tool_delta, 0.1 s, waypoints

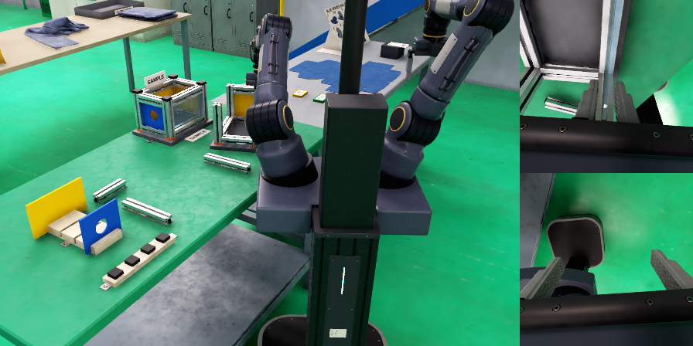R 532 537 1595, 0 100 0, 100 0 -4, 110. L 0 735 1850, -5 96 -27, 98 0 -18, 20. Base. Camera 888, 0 49 87, 100 0 0

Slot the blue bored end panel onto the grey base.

R500500500500500500500 L486497469500500500510 B500500500
